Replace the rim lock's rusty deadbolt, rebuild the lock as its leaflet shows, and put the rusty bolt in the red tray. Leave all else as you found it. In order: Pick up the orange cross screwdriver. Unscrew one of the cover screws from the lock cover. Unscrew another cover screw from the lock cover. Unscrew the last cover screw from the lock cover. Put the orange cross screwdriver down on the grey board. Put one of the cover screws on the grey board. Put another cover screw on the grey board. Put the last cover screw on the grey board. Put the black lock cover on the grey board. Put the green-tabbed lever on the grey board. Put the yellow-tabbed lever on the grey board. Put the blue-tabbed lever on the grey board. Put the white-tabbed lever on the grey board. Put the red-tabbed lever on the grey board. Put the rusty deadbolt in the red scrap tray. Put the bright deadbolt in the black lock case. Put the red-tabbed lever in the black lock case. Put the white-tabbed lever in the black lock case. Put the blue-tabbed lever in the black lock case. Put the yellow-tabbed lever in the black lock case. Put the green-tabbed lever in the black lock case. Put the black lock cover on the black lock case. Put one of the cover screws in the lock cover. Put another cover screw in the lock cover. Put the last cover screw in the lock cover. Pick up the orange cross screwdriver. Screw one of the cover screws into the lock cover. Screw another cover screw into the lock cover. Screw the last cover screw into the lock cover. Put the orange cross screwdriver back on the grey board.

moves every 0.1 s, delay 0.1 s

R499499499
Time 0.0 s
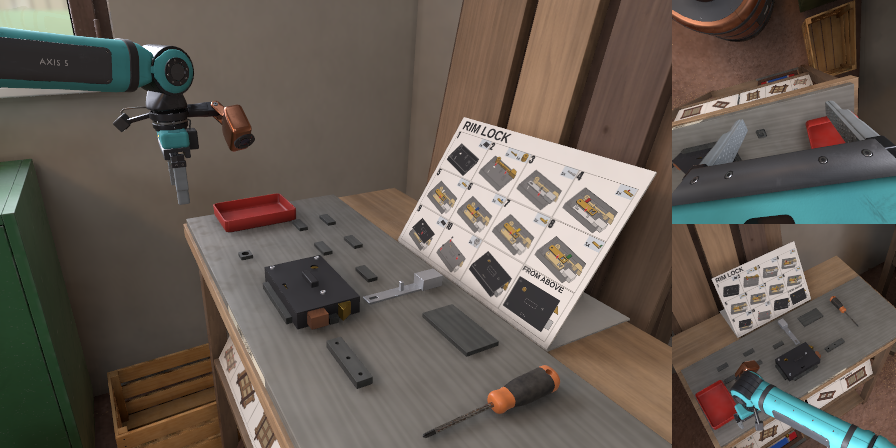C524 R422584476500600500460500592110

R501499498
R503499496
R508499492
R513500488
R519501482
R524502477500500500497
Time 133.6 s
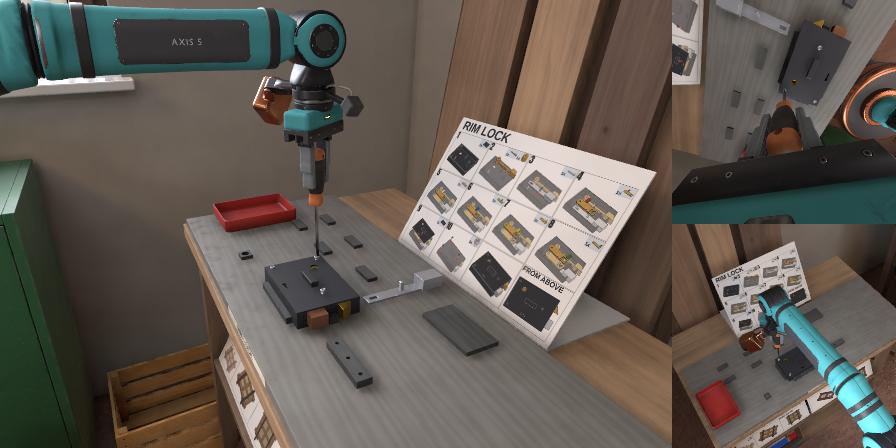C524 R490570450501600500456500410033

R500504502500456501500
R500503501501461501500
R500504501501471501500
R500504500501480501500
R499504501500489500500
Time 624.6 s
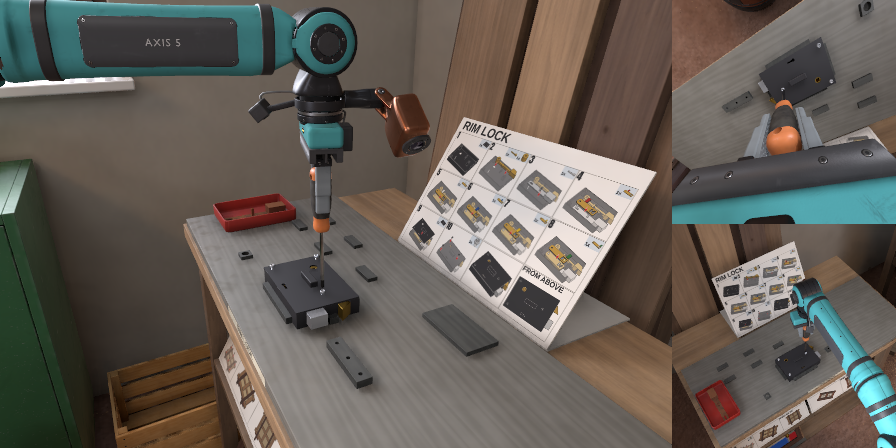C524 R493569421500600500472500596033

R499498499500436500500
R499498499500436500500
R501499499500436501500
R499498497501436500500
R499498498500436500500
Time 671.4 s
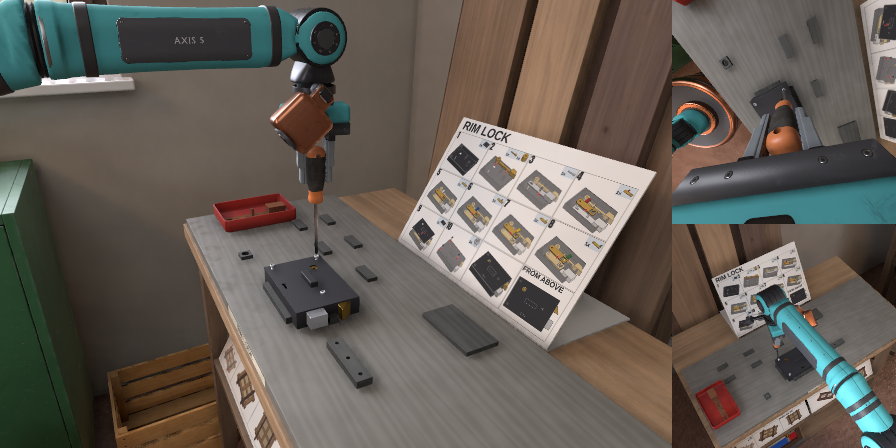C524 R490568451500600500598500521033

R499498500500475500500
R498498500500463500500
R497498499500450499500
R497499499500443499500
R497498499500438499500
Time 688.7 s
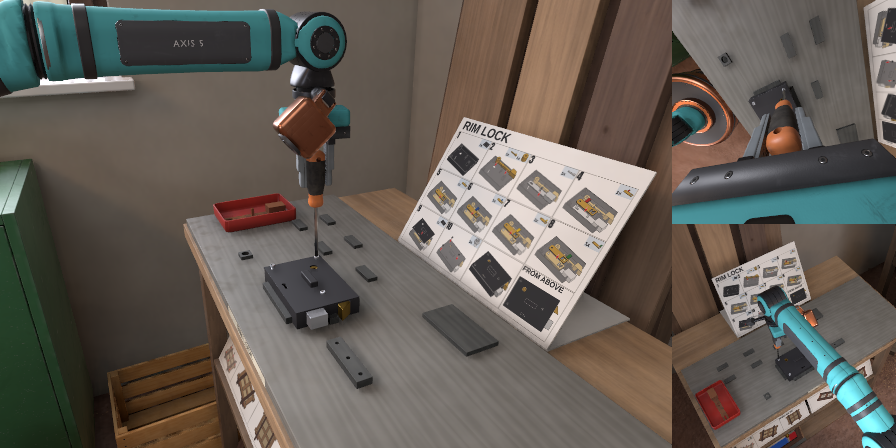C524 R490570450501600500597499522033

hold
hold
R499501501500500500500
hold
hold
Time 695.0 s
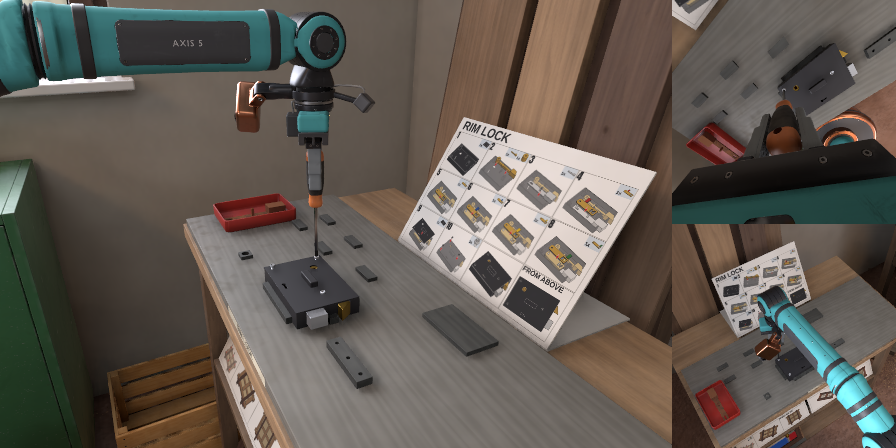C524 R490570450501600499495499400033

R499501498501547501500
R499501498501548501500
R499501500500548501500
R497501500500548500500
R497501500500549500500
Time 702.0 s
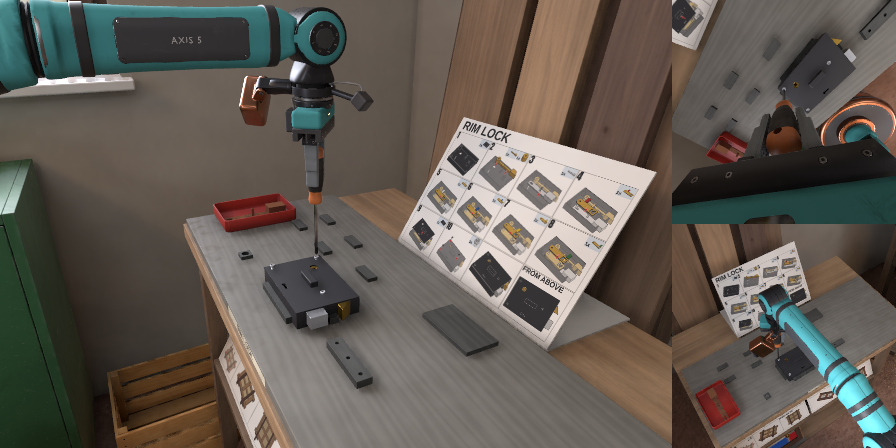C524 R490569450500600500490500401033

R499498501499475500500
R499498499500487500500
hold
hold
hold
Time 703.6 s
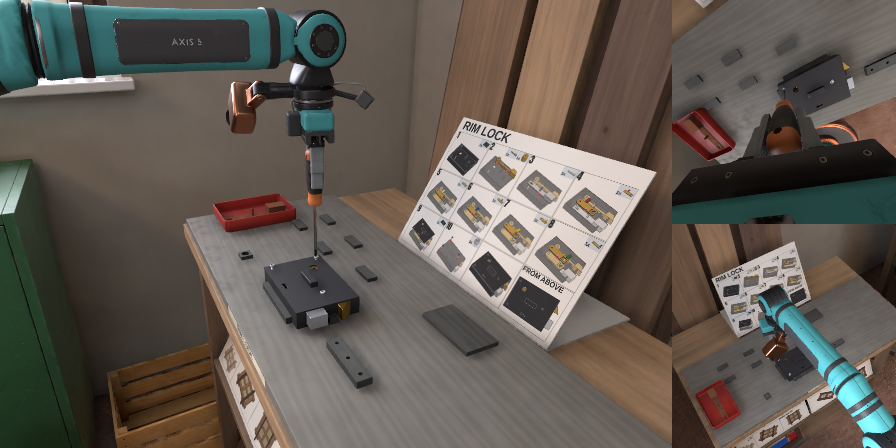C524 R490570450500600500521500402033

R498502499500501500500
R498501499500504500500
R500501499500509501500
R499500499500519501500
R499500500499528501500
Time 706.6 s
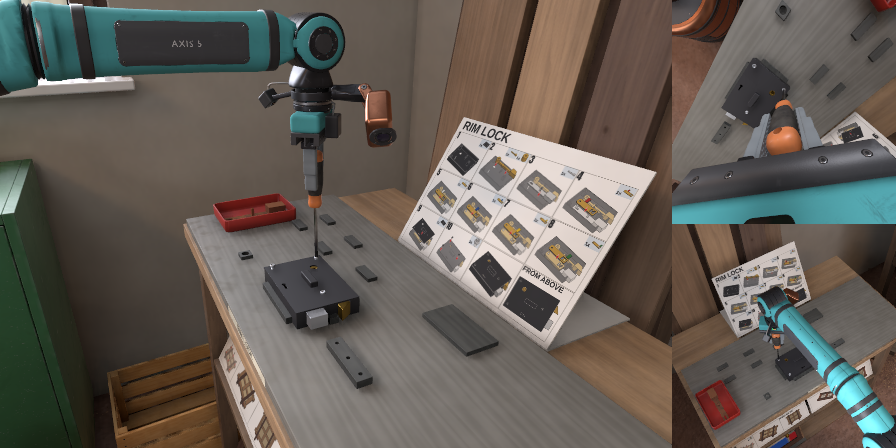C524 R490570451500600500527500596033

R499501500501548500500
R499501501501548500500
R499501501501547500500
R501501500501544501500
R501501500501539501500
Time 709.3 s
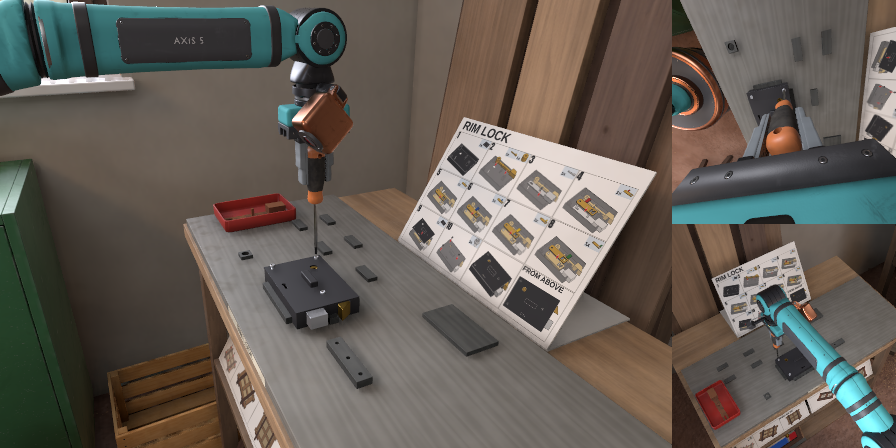C524 R490569451500600500586500552033

R498499499500438499500
R497499497501437499500
R499498498501436500500
R499497499500437500500
R499498500500436500500
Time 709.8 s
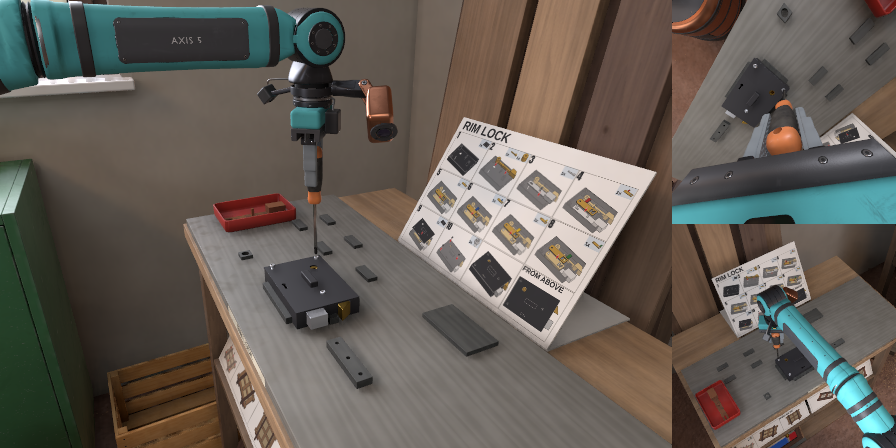C524 R489569451500600500507500600033

R498499499500436500500
R498499497501436500500
R499498497501437500500
R499498497501437500500
R500498499500436500500
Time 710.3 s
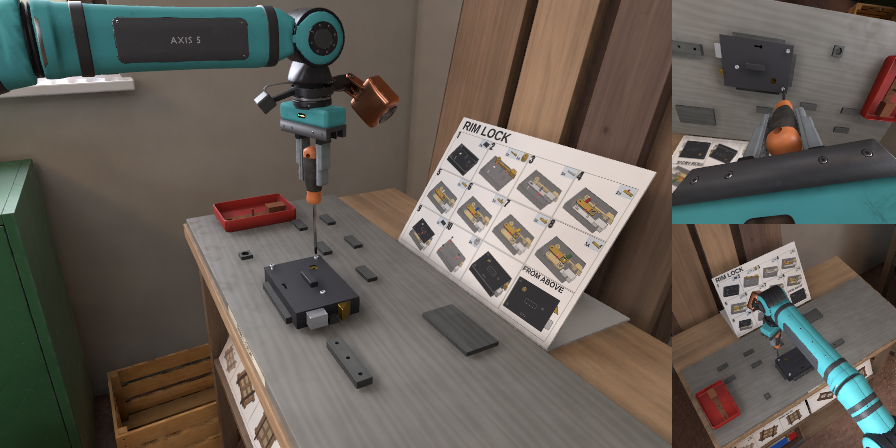C524 R489569450500600500421500562033

R500498499500436500500
R500498499500436500500
R500499498500436500500
R500499498500436500500
R501499499500436501500
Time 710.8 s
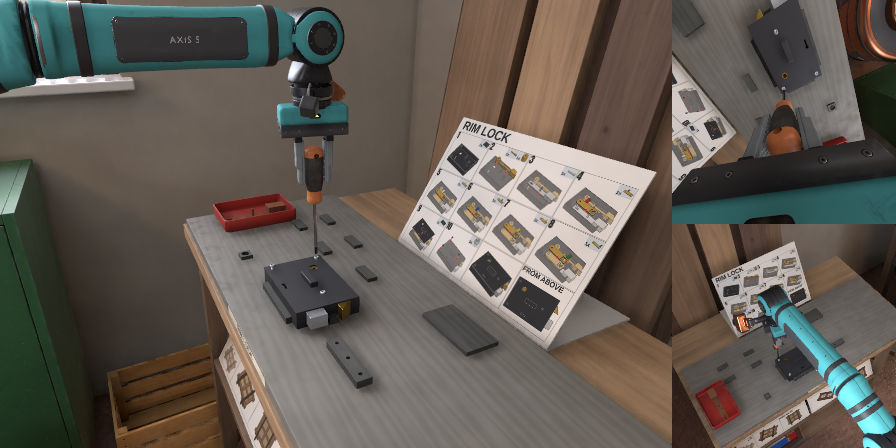C524 R489569450500600500405500468033

R501499499500436501500
R501499499500436501500
R500499499500438500500
R500498500500442500500
R500498500500449500500
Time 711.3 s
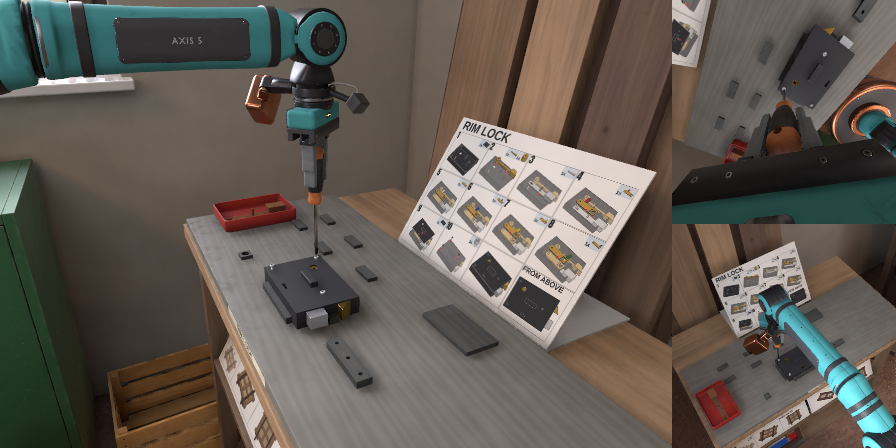C524 R490569450500600500473500404033

R500498501499462500500
R499499501499475500500
R499499500500487500500
hold
R499498498
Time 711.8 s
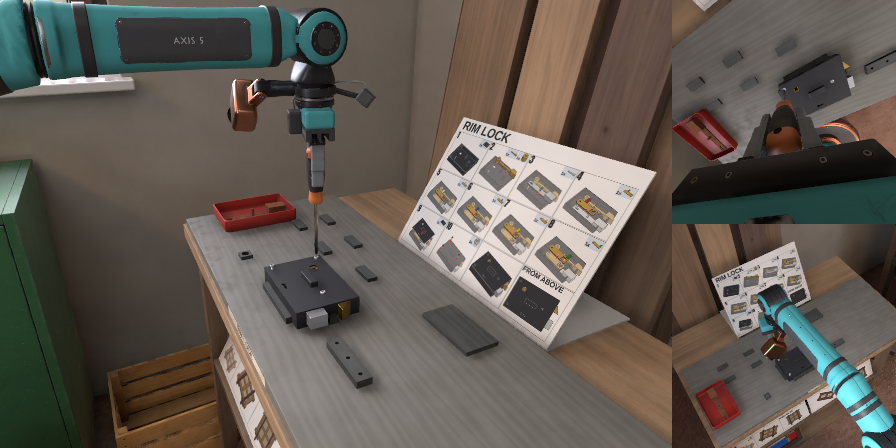C524 R490569450500600500519500402033

hold
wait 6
R499500499
R499502499500499500500
R499503499
R499503499
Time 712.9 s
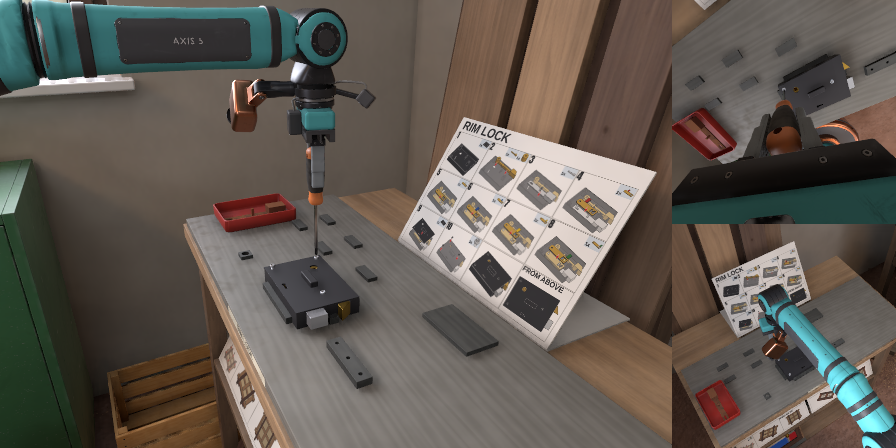C524 R490569450500600500520500402033

R499503500
R499502500500501500500
R499501499500504500500
R499501499500508500500
R499501499500516500500
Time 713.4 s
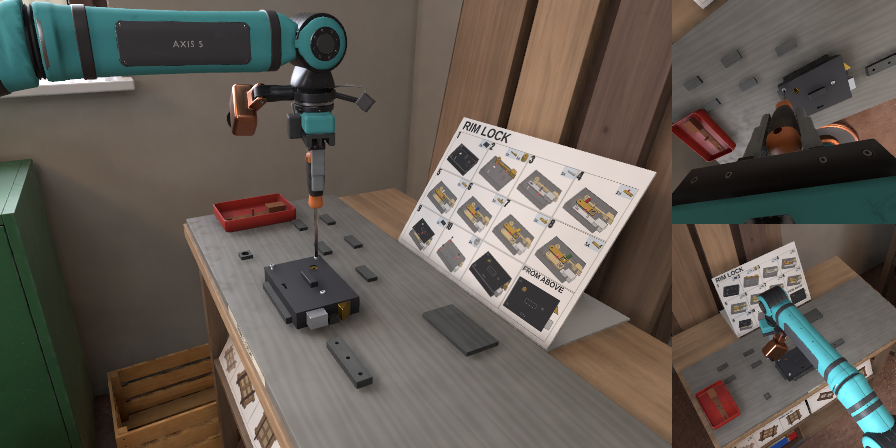C524 R490571450500600500519500402033

R499501501499524500500
R498501501499532500500
R498501499500536500500
R498501498501539500500
R500501499501540501500
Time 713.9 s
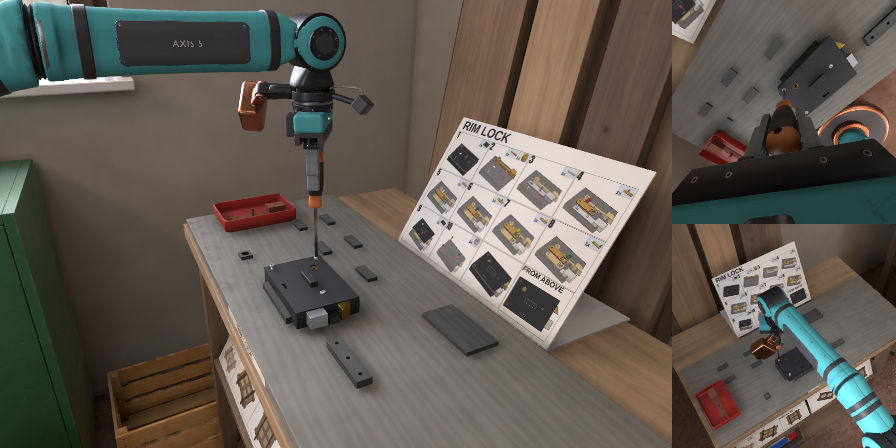C524 R490571450500600499482499402033

R499501500500541501500
R499501500500541501500
R498501500500541500500
R498501500500541500500
R498501501500541500500
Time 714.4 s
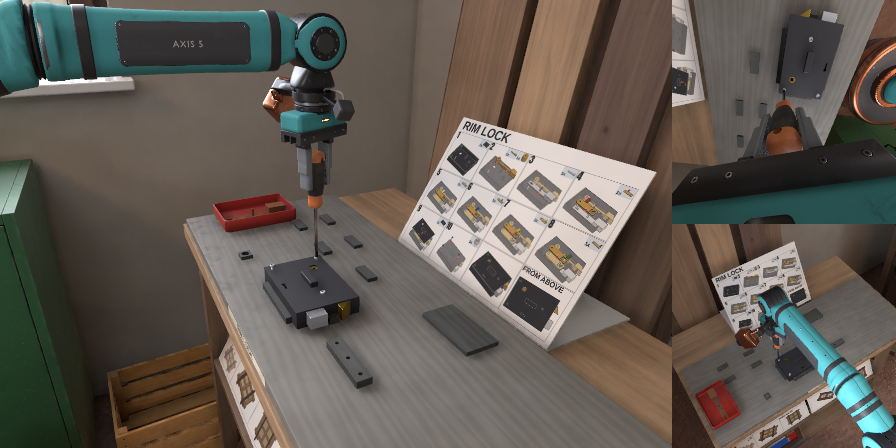C524 R490571450500600500428500430033

R497501499501540500500
R497501500501540500500
R497501500501540500500
R498501501500541501500
R498501502500541501500
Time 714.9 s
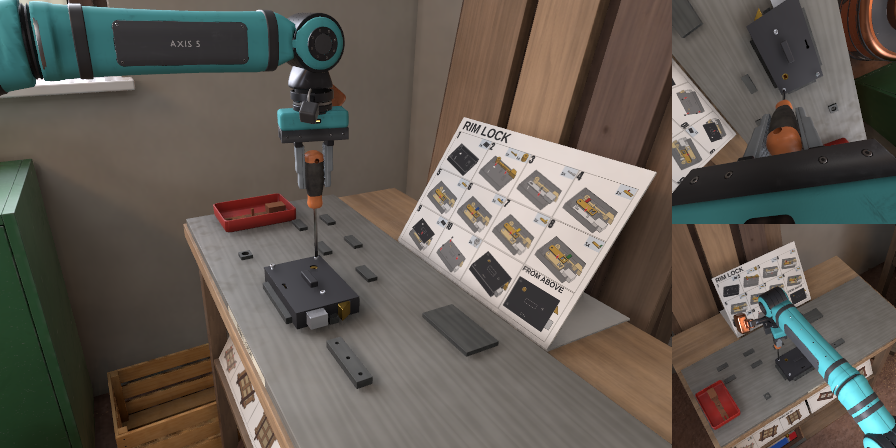C524 R489571450501600500401501484033

R499501500501541501500
R498501500501541500500
R498501500501541500500
R498501502500540500500
R499501502500540501500
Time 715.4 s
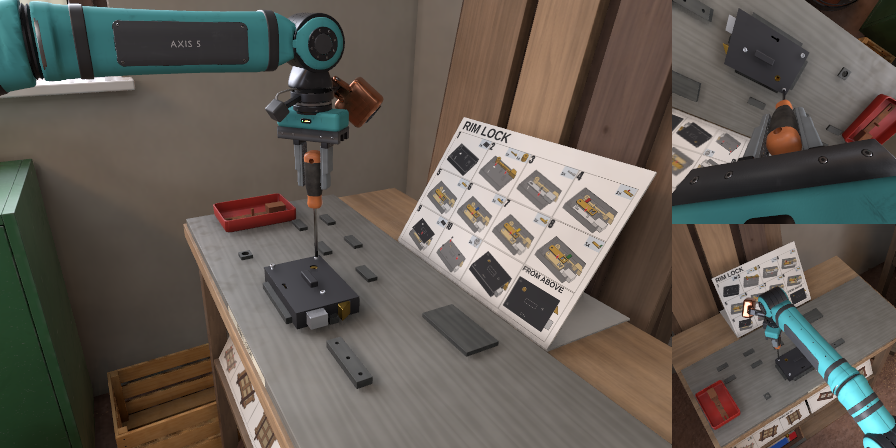C524 R489571450500600500411500545033

R499501501501540501500
R498501501501541500500
R499501501501541500500
R499501501501541500500
R500501501501541501500
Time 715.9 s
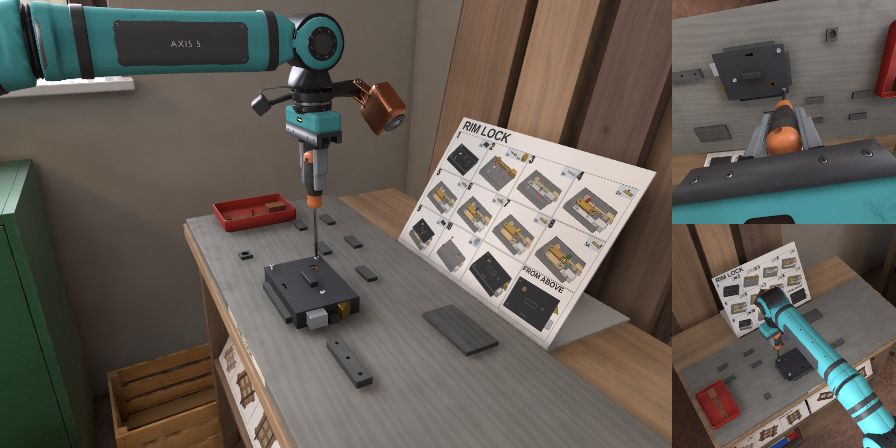C524 R489571450501600500454501589033

R499501501501541500500
R499501502500540500500
R499500502500540500500
R499500501501540500500
R499501501501541500500
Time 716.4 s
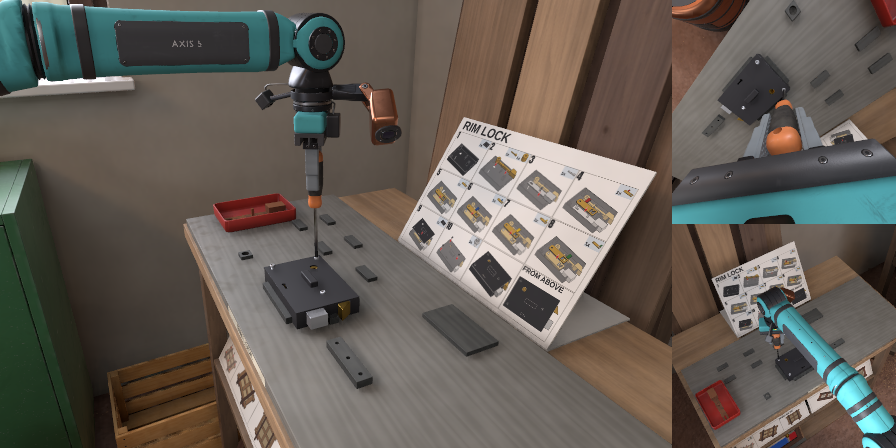C524 R490571451500600499513501599033

R499501501501541500500
R499501501501541500500
R499501501501541500500
R499501501501541500500
R501501500501540501500
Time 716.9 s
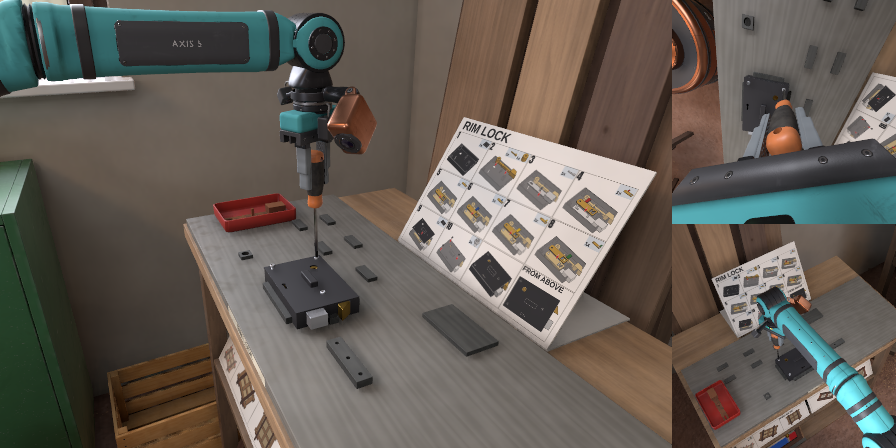C524 R490571451501600499569500573033

R501501500501537501500
R501501500501533501500
R499501499501525500500
R499501499501518500500
hold
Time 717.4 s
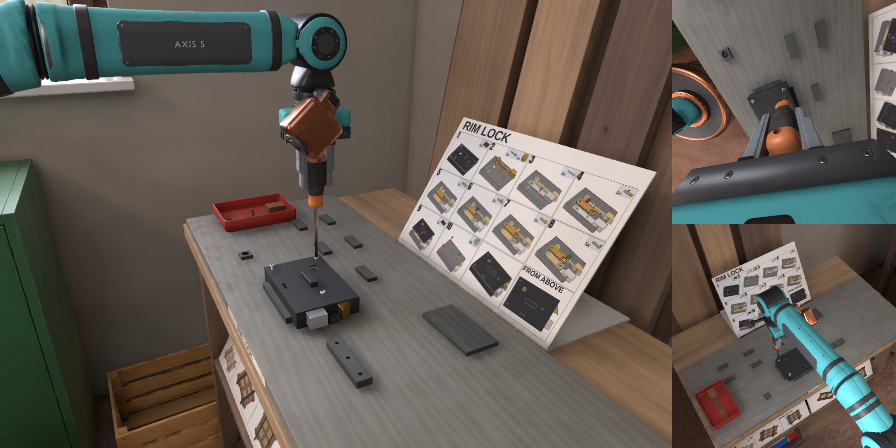C524 R490571451500600499596500529033

hold
hold
hold
hold
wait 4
R499501501500504500500
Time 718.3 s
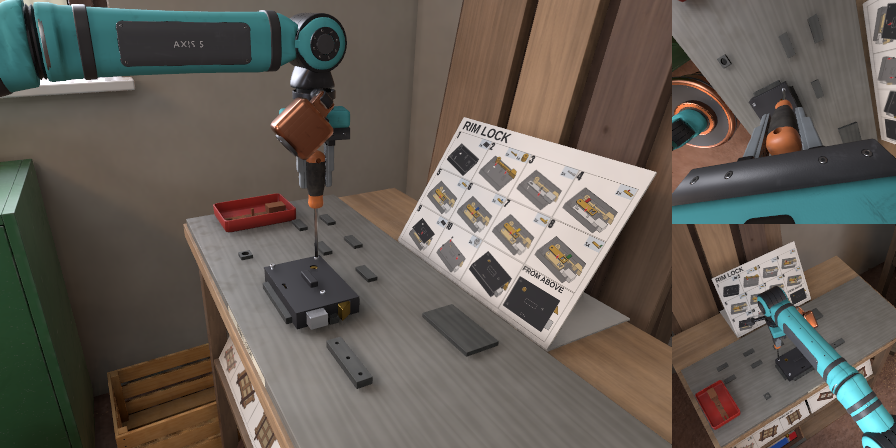C524 R490571450500600500598500521033

R499501501500507500500
R499501501500512500500
R499500499501517500500
R500500499501523500500
R500500499501526500500
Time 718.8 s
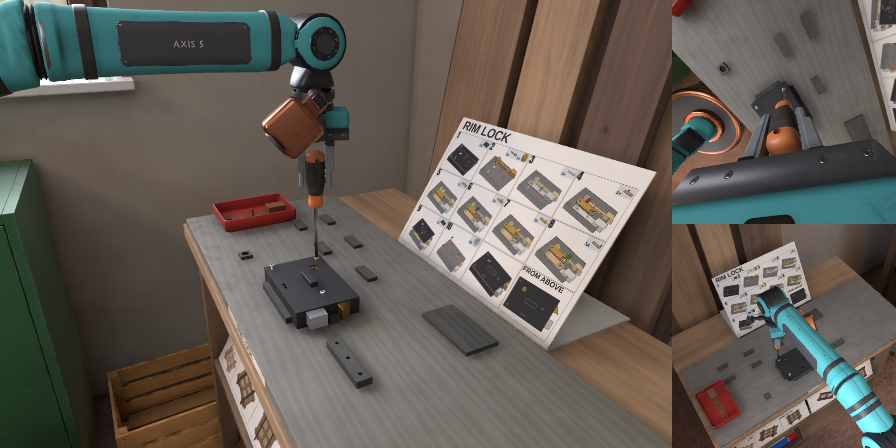C524 R490571450500600500600500507033

R499500501500528500500
R499500500500529500500
R500500500500530500500
R500500499501530500500
R499501499501530500500
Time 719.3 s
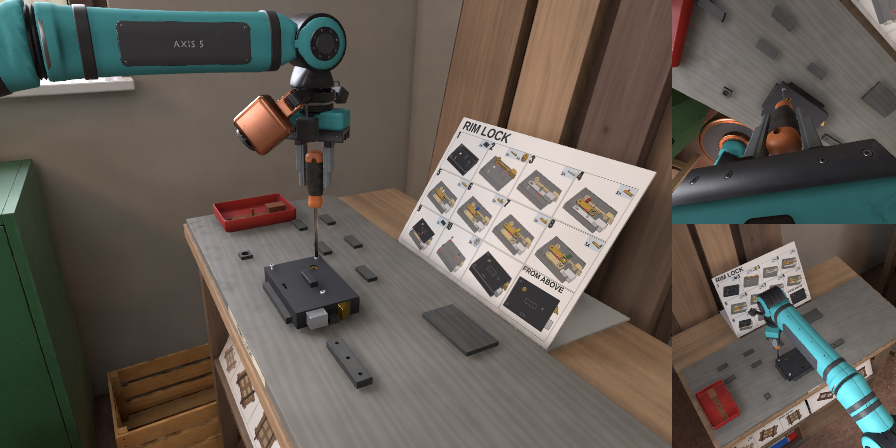C524 R490571450500600499594500467033

R499501498501529500500
R499501500500527500500
R501501499500525501500
R499501499500520500500
R499501499500514500500
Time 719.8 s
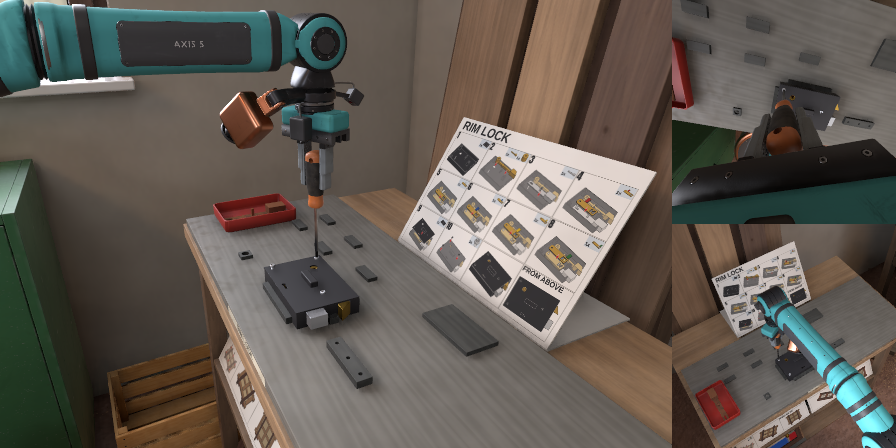C524 R490571450500600499576500435033

hold
R499501499500505500500
hold
hold
hold
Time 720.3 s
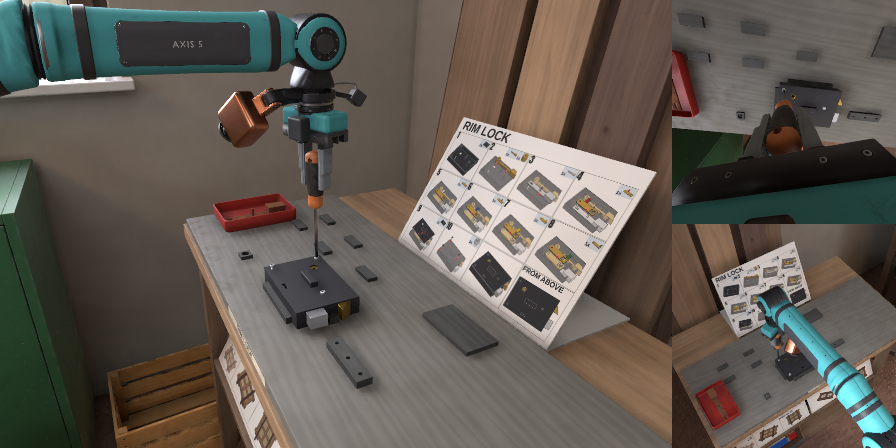C524 R490571450500600500571500430033

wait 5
R499500499500501500500
R499499500500500500500
R499497500
R499495500
R500491499500500500500
R500487499
R499484499
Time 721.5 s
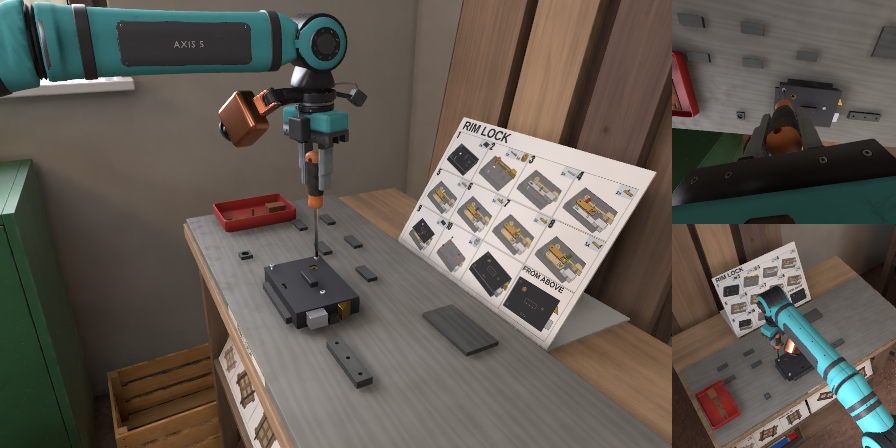C524 R490571450500600500571500430033

R499489499500499500500
R499494499500496500500
R498496499500491500500
R497497499500480500500
R495498499500468500500
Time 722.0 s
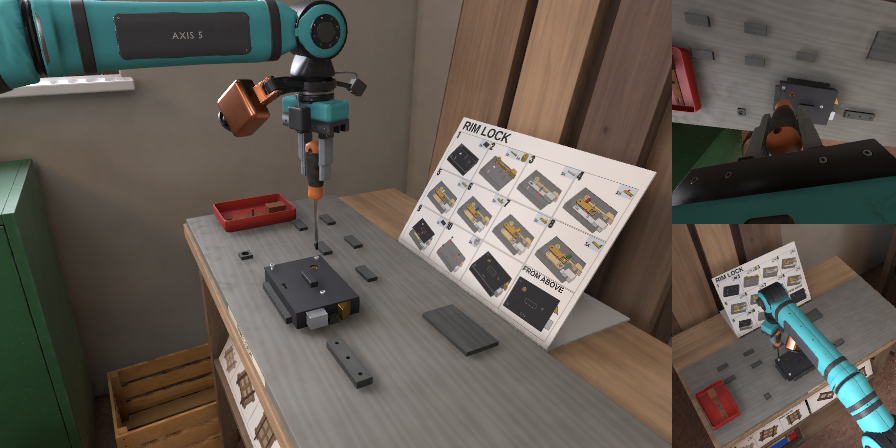C524 R490566450500600500574500433033

R494498498500455500500
R493498497500448500500
R493498497500444500500
R491499497500443499500
R490499497500442499500
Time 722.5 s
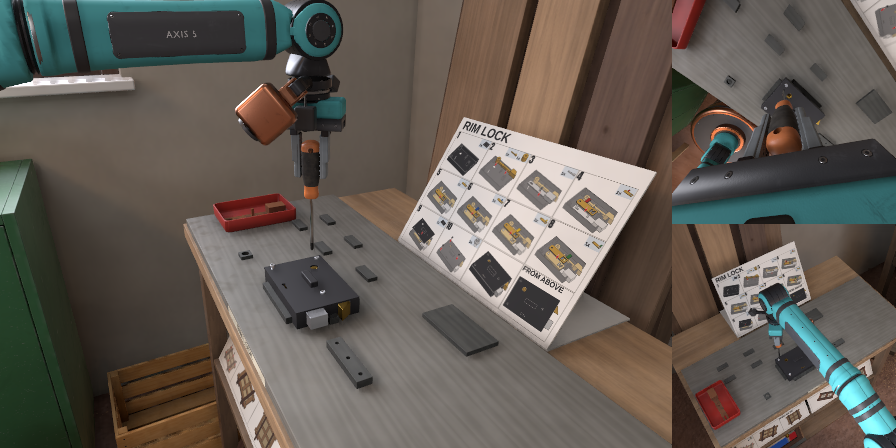C524 R488566449500600500600500492033

R489498497500442499500
R491498497500442500500
R492498496500442500500
R490498496500442499500
R490498496500442499500
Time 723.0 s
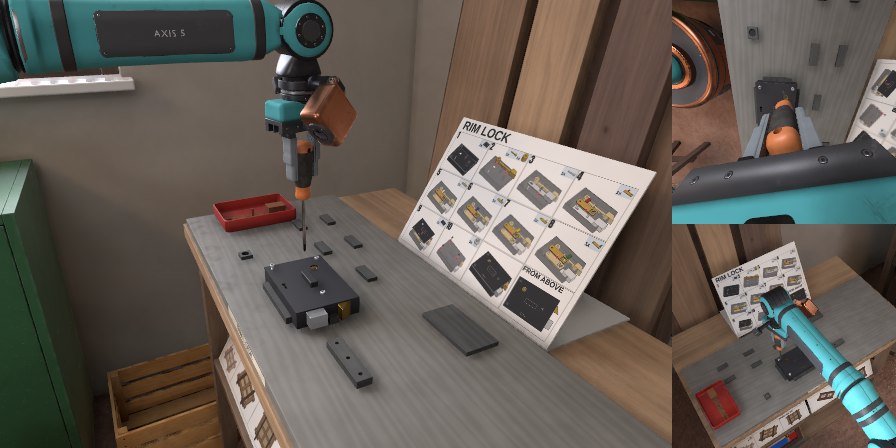C524 R484566448500600500568500573033

R490498496500442499500
R493498496500442500500
R492499496500443500500
R492499494501443500500
R491499494501442500500
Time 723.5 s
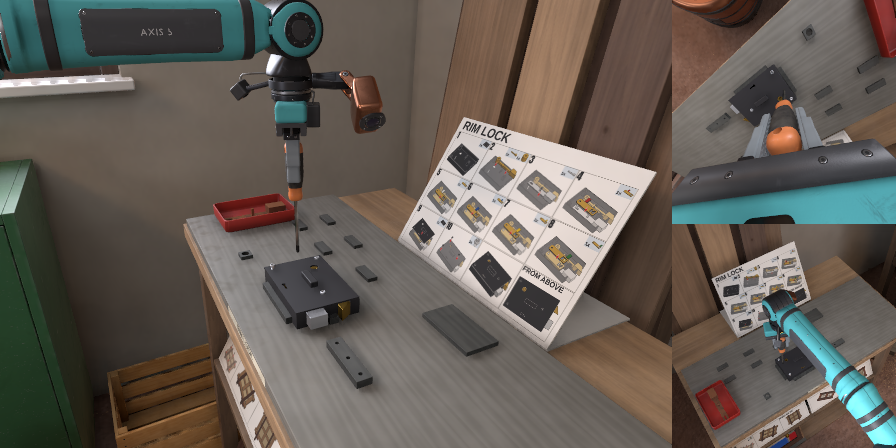C524 R481566446500600500486500599033

R492498494501442500500
R492498496500442500500
R492499496500442500500
R492499496500442500500
R492499496500442500500
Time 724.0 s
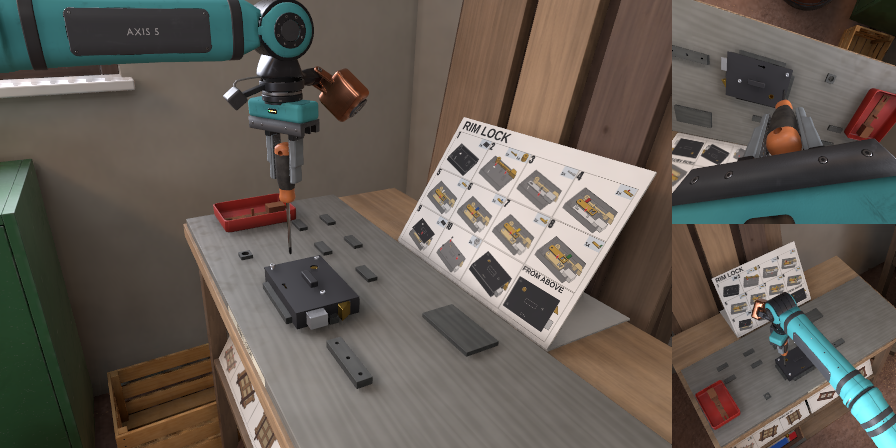C524 R478566445500600500414500551033

R492498496500442500500
R493498496500442500500
R493498496500442500500
R495499496500442501500
R495499496500442501500
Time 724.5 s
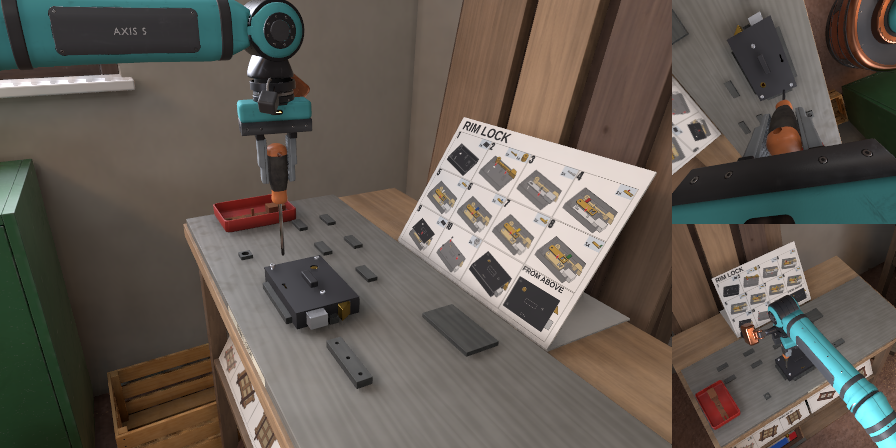C524 R475566443501600500406501465033

R495499496500442501500
R494499496500442500500
R494499496500443500500
R494498498499447500500
R494498498499454500500
